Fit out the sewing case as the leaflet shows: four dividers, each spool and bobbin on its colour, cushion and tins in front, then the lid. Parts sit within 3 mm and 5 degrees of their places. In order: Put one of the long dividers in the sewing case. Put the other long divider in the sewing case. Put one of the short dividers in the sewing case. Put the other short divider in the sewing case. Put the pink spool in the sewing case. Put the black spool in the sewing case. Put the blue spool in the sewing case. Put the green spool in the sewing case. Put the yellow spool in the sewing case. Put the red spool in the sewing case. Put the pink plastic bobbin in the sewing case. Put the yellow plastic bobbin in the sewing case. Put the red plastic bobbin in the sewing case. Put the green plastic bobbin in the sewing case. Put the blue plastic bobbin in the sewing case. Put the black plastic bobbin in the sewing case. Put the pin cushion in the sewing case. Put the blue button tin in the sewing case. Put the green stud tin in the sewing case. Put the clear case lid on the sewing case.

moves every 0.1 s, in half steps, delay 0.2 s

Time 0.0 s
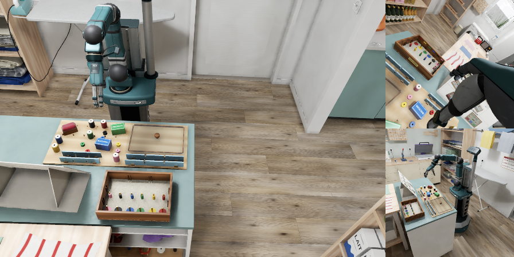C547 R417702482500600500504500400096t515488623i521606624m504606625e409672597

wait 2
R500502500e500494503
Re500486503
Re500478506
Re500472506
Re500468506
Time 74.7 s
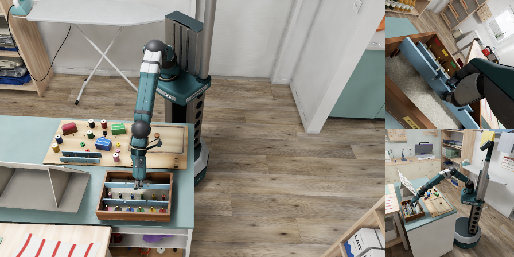C547 R458765415484598490508491401000t516540624i521555625m504554625e470676527

hold
R500504500
hold
hold
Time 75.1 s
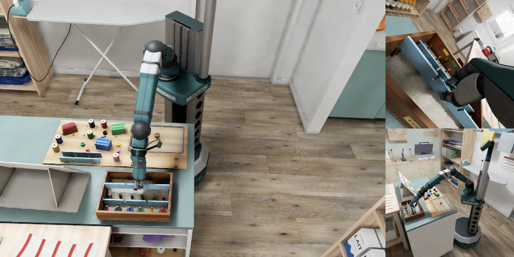C547 R458766415484598490508491401000t516540624i521555625m504554625e470677527

R500500500
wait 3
R500502500
hold
R500502500501498501500
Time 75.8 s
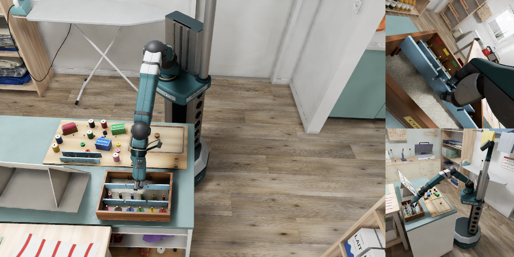C547 R458767415484598490508491401000t516540624i521555625m504554625e470677526

hold
R501502501
R500504503
R500506500
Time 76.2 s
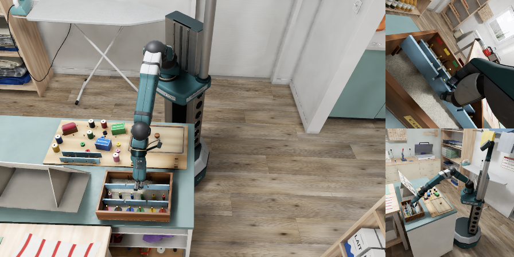C547 R458767415483598490509492401000t516540624i521555625m504554625e470677526

R500506500
R500504500
hold
hold
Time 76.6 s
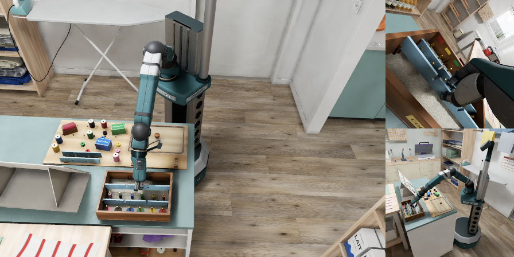C547 R458768415483598490509492401000t516540624i521555625m504554625e470677526

hold
R500504500
R500506500
R500508500
R500510500
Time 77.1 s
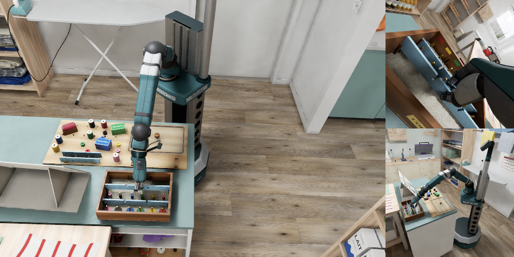C547 R458769415483598490509492401000t516540624i521555625m504554625e470678526

R500510500
R500508500
R500508500
R500510500
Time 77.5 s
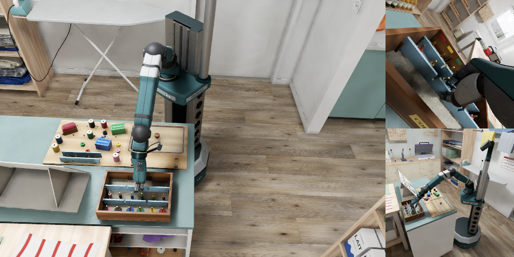C547 R458771415483598490509492401000t516540624i521555625m504554625e469678525

R500510500
R500508500
R500508500
R500506500
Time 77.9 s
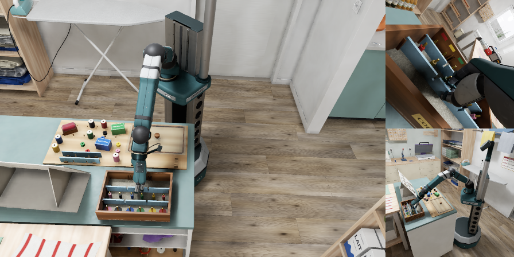C547 R458773415483598490509492401000t516540624i521555625m504554625e469679524

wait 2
R500504500t501508498i499494498m500497499
Rt501500500i500499500m500499500
Rt500498500i500502500m500502500
Rt500496500i500504500m500504500
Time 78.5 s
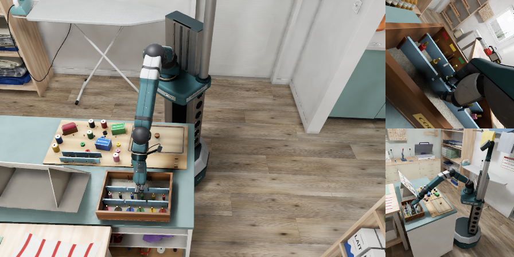C547 R458773415483598490509491401001t516539625i521555625m504554625e469680524

Rt500495500i500506500m500506500
Rt499495500m500505500
Rt499497500
hold
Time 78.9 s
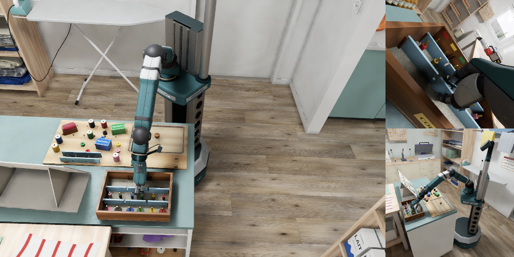C547 R458774415483598490509492401010t516534625i521558625m504559625e469680524

Ri500504501
hold
Ri500505501
hold
Ri501505501
R499494499i501506501
R500484500
R501468499
R501454499
